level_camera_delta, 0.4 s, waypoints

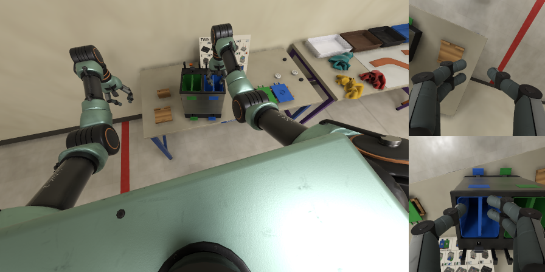R 67 555 579, 0 100 0, -100 0 -4, 31, tips 0 -25 145, 12 23 147, -12 24 147. L -405 555 446, 1 100 0, -85 0 -53, 31, tips 0 25 146, 12 -23 147, -12 -24 147. Base. Camera 922, 0 91 42, 100 0 0

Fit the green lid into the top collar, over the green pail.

R501500501500500500501t500500500i500501500m500500500 L501499500500499500499t500500500i500500500m500500500 B509463491
